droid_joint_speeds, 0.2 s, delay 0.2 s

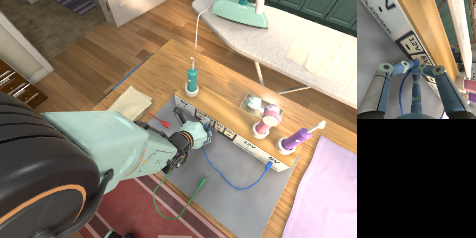R joints 5 53 107 7 -35 58, 655 -72 67, 77 -14 -62, 15 -91 39, 7, tips 0 -15 145, -3 -2 135, -13 8 145. Torso joints 322. Base. Camera 379 -141 661, 37 25 -89, 51 -86 -3

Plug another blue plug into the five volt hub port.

[0.00, 0.00, -0.01, 0.01, 0.00, 0.00, 1.00, 0.000, 0.000, 0.000, 0.000, 0.000, 0.000, 0.000, 0.000, 0.000, 0.000, 0.000, 0.000, 0.00]
